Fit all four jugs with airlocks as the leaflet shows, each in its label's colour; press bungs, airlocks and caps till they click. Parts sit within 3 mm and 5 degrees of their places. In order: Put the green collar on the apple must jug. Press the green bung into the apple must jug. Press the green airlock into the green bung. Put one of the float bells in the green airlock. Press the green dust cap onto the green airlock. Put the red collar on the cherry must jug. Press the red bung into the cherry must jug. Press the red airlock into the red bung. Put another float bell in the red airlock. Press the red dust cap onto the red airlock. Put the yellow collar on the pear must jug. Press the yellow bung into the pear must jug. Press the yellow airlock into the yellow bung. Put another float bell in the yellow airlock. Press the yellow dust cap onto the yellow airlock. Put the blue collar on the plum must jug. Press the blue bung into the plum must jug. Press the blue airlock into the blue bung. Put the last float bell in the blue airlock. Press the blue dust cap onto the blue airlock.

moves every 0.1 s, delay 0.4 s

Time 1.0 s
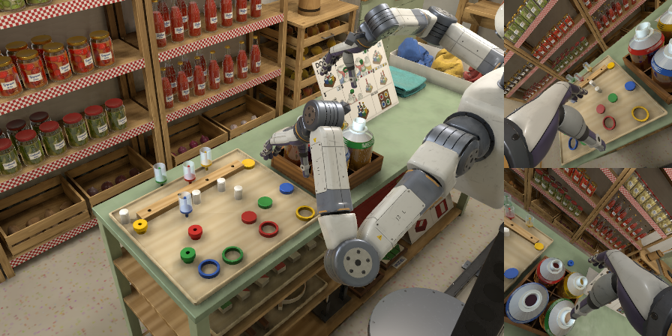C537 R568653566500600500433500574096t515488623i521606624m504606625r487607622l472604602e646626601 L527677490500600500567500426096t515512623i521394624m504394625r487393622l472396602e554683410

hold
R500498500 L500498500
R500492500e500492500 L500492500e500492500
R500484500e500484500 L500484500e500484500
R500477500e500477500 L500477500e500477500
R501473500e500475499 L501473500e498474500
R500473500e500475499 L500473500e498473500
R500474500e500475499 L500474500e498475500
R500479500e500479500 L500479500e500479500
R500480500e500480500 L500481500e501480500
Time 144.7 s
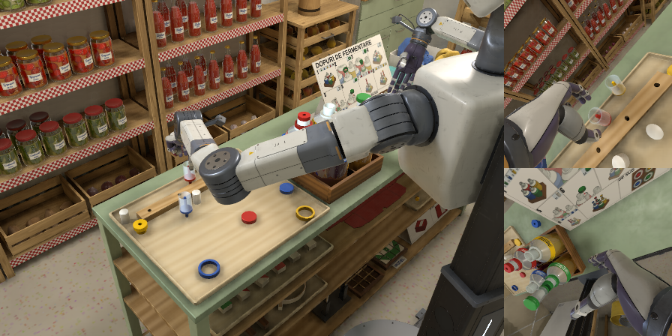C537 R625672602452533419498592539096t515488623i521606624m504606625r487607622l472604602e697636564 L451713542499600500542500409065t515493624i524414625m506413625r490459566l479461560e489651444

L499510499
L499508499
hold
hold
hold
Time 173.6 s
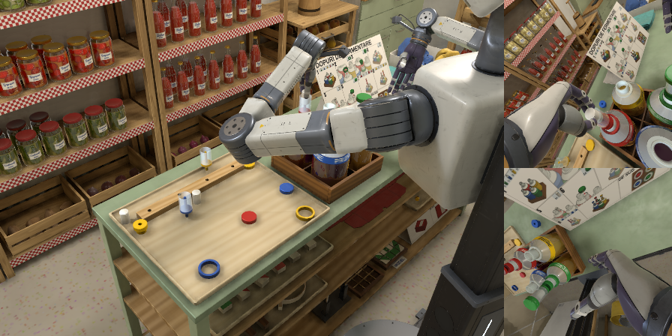C537 R625672602452533419498592539096t515488623i521606624m504606625r487607622l472604602e697636564 L545665568503600505503505400017t515471625i524439626m506439625r489457556l478458551e498651480

Lt501517499i500479499m500479500r500502506l501502505
Lm500487500r500501504l500501503
Lt500503500i500497500r500500503l501502504
Lr500500502l501501504
Lr500500502l501501503
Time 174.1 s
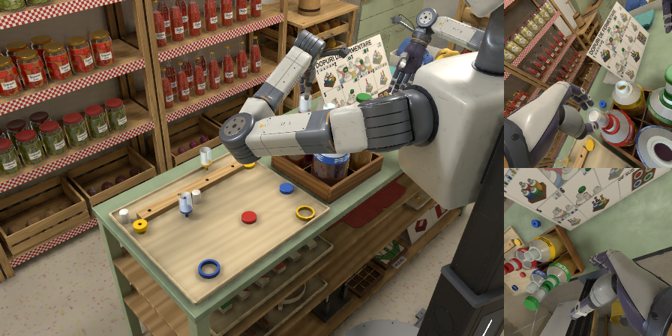C537 R625672602452533419498592539096t515488623i521606624m504606625r487607622l472604602e697636564 L545665568503600505503505400040t515481625i524426626m506427625r490459557l478459552e498651480

Lr500500502
Lr500500502l500500501
Lr500500502
Lr500500502
hold
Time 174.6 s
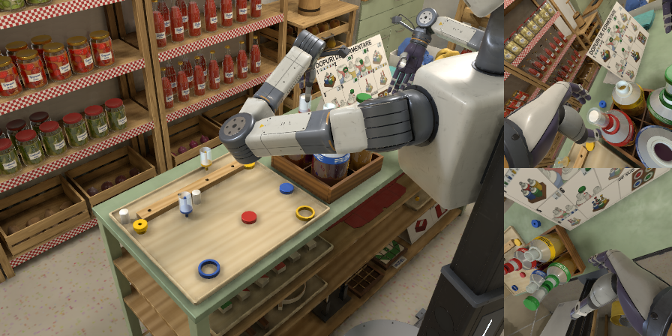C537 R625672602452533419498592539096t515488623i521606624m504606625r487607622l472604602e697636564 L545665568503600505503505400064t515493624i524414625m506414625r490460563l479461559e498651480

hold
L500494500
L499488499
L498482497
L495481493
L487487485499500501500
L478496476498500501500
L472504468498500501500
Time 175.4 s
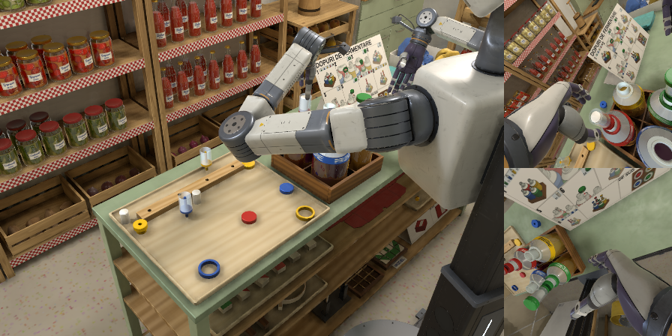C537 R625672602452533419498592539096t515488623i521606624m504606625r487607622l472604602e697636564 L544662568503600505503505400063t515492624i524414625m506414625r490460566l479461560e498650480

L470508465498500501500
L470511464498500501500
L470513464498500501500
L472516464498500501500
L475519466
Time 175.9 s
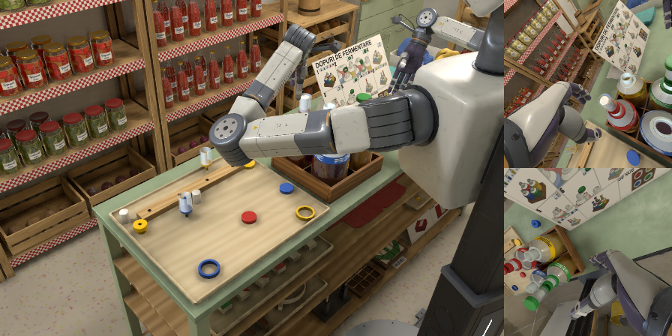C537 R625672602452533419498592539096t515488623i521606624m504606625r487607622l472604602e697636564 L535659557502600503503503400063t515492624i524414625m506414625r490460566l479461560e493647472

L478524466499500501500
L481529466
L483530466
L483531467
L483530468
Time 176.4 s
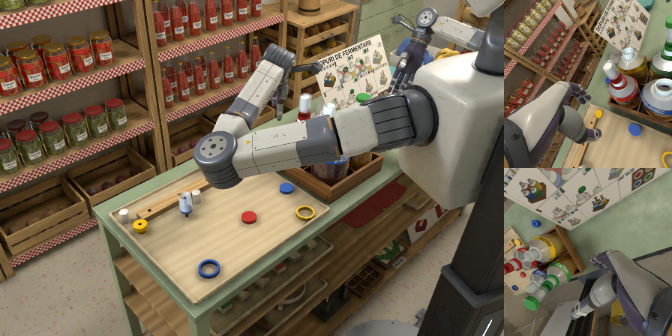C537 R625672602452533419498592539096t515488623i521606624m504606625r487607622l472604602e697636564 L521667540500600501503501400063t515492624i524414625m506414625r490460566l479461560e486643446

L483531468
L483532467
L483532467
L483533468
L485534472
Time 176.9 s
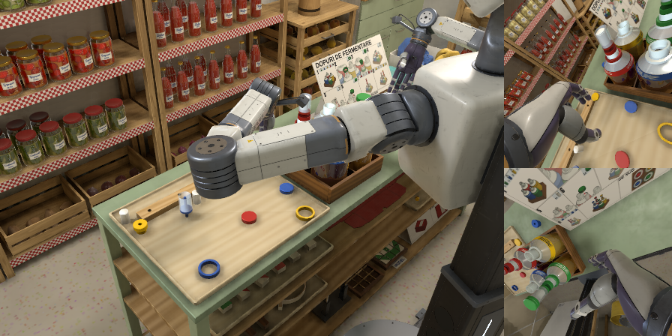C537 R625672602452533419498592539096t515488623i521606624m504606625r487607622l472604602e697636564 L511682523500600500503500400063t515492624i524414625m506414625r490460566l479461560e486629422

L489538476
L492541479
L494543483
L496545487
L498542492
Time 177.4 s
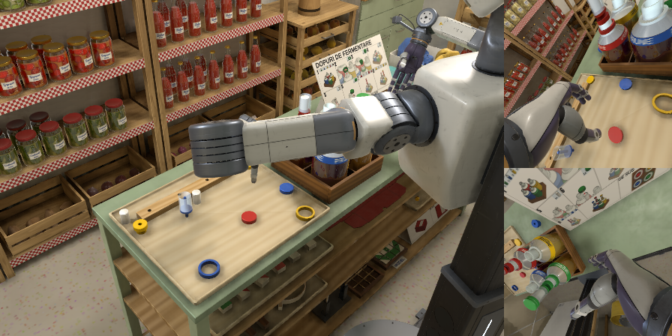C537 R625672602452533419498592539096t515488623i521606624m504606625r487607622l472604602e697636564 L503699508500600500503500400063t515492624i524414625m506414625r490460566l479461560e488612413

L499535496
L500527498
L500519499
L499509500500500500500
hold
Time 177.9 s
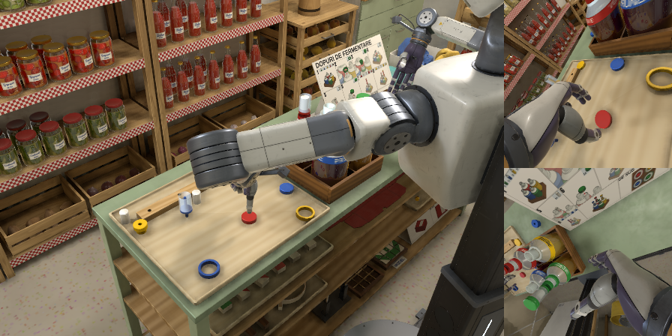C537 R625672602452534419498592539096t515488623i521606624m504606625r487607622l472604602e697636564 L501720501500600500503500400063t515492624i524414625m506414625r490460566l479461560e487619414

hold
hold
hold
L499502501
L499506501
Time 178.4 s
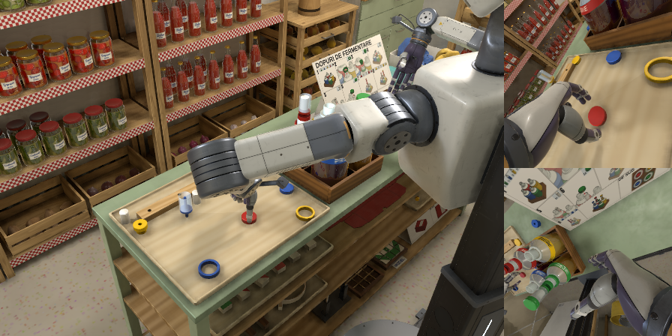C537 R625672602452533419498592539096t515488623i521606624m504606625r487607622l472604602e697636564 L501727501500600500503500400063t515492624i524414625m506414625r490460566l479461560e487625416

L500509501
L500511501
L500511501
L500510500
L500508500
L499506500
L499503500
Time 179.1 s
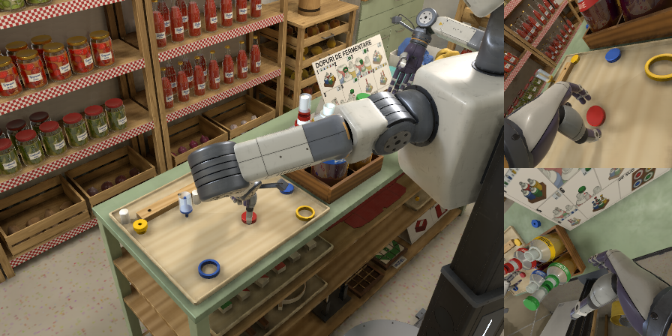C537 R625672602452533419498592539096t515488623i521606624m504606625r487607622l472604602e697636564 L500730501500600500503500400063t515492624i524414625m506414625r490460566l479461560e487628416

L500501500
hold
hold
Lt500495500i500506500m500505500
hold
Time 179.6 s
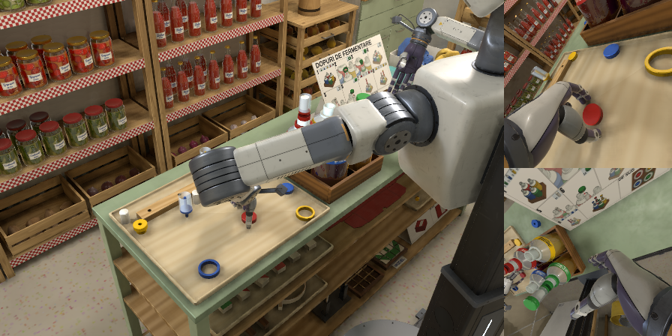C537 R625672602452533419498592539096t515488623i521606624m504606625r487607622l472604602e697636564 L500734501500600500503500400063t515492624i524414625m506414625r490460566l479461560e487631417

Lt500495500i500506500m500505500
Lt500496500i500505500m500505500
Lt500496500i500505500m500505500
Lt500496500i500505500m500505500
Lt500496500i500504500m500505500
Lt500496500i500504500m500505500
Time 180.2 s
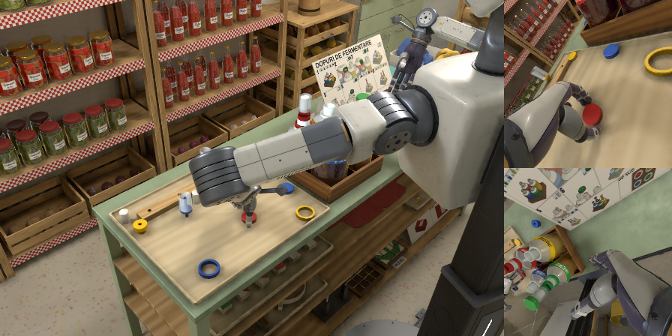C537 R625672602452533419498592539096t515488623i521606624m504606625r487607622l472604602e697636564 L500734501500600500503500400053t515488624i524420625m506419625r490460566l479461560e487631417

Lt500496500i500504500m500505500
Lt500501500i500499500m500502500
Lt501486498i499505499m500505498r500500499l500500499
Lt502472494i499512498m500511496r500500497l500500497
Lt503462488i498518496m500516494l501500497
Lm500517494r500500497
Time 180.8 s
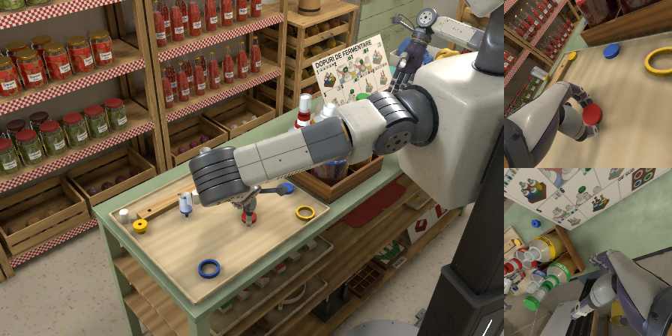C537 R625672602452533419498592539096t515488623i521606624m504606625r487607622l472604602e697636564 L500734501500600500503500400042t515484625i524426625m506427626r490460566l479461560e487631417

Lt503463488i498520495m500520493r500500497l501499497
Lt503464488
Lr500500497
L500499500t504463487m499519493r500499497l500500498
L500493500
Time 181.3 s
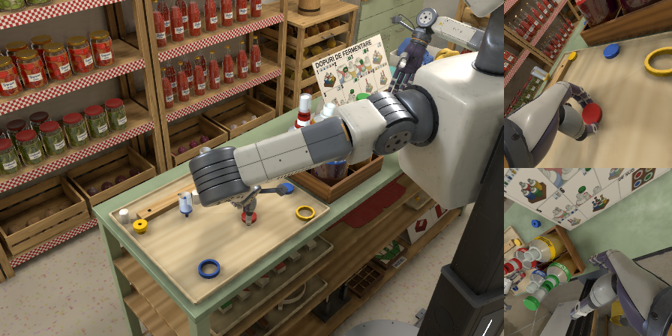C537 R625672602452533419498592539096t515488623i521606624m504606625r487607622l472604602e697636564 L500734501500600500503500400038t515480624i524426625m506428625r490460563l479461557e487631417

L499486500r500499497l500500498
L499476500
L499468499
L499460498r500499499l500499499
L500454499
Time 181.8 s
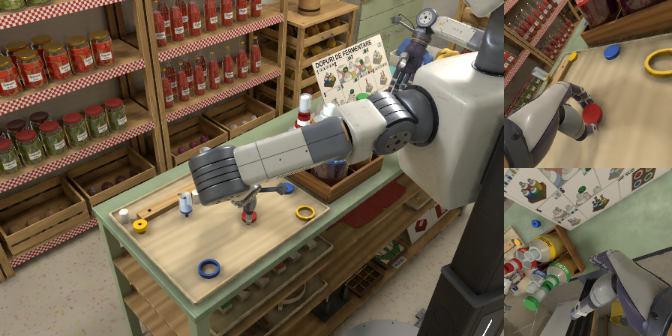C537 R625672602452533419498592539096t515488623i521606624m504606625r487607622l472604602e697636564 L500732501500600500503500400038t515480624i525427625m506428625r490459558l479460553e487630417

L502452502
L505453507r499499499l500499499
L509456517
L513461526
L516464532
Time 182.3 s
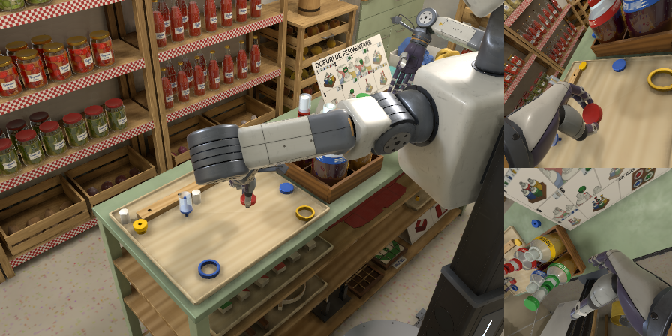C537 R625672602452533419498592539096t515488623i521606624m504606625r487607622l472604602e697636564 L500714501500600500503500400038t515480624i525427625m506428625r490458557l478459551e487616414

L518465534
L518466535
L518467535e493543522
L517468534
L517468535
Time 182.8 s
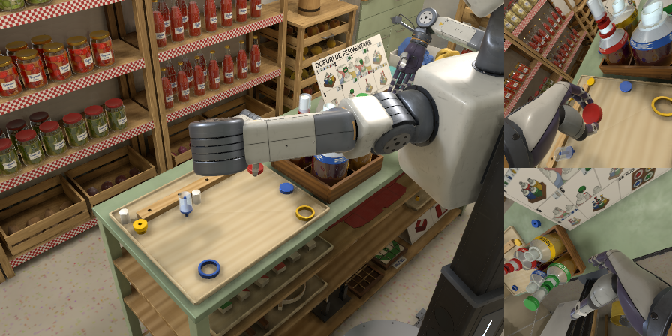C537 R625672602452533419498592539096t515488623i521606624m504606625r487607622l472604602e697636564 L506693512500600500503500400038t515480624i525427625m506428625r490458556l478458551e488611413

L518469535
L519469537t505464487i496520494r500499500
L521472537
L524475538
L527477539
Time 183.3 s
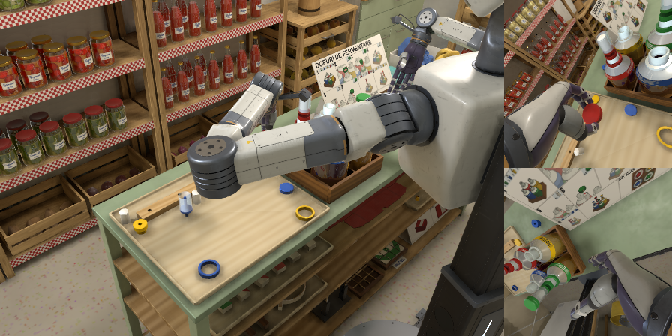C537 R625672602452534419499592539096t515488623i521606624m504606625r487607622l472604602e697636564 L515676529500600500503500400037t515480624i525427625m506428625r490458556l478458551e485631425

L528480539
L529481539
L529482537501500501500
L529487536
L527495532
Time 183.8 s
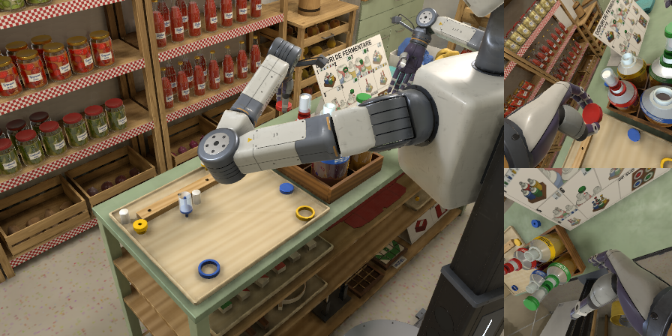C537 R625672602452534419499592539096t515488623i521606624m504606625r487607622l472604602e697636564 L527663548500600500503500400037t517480624i523427625m505429625r490457556l478458551e488646454

L520507524
L512516515t502463487
L505521507
L502517502
L501510500
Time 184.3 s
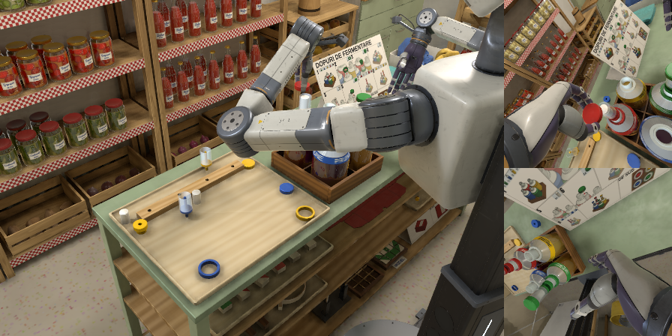C537 R625672602452533419498592539096t515488623i521606624m504606625r487607622l472604602e697636564 L542657565499600501503501400037t517480624i523427625m505429625r490457556l478458551e497647480

Lt501463488m500517494
hold
hold
hold
hold
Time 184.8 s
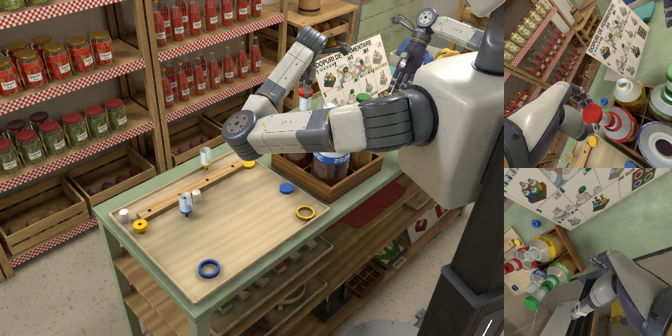C537 R625672602452534419498592539096t515488623i521606624m504606625r487607622l472604602e697636564 L544664568499600501503501400037t517480624i523427625m505429625r490457556l478458551e500651483

L500500500
hold
L501501500
L501502500
L500503499
L499503499
L500503499
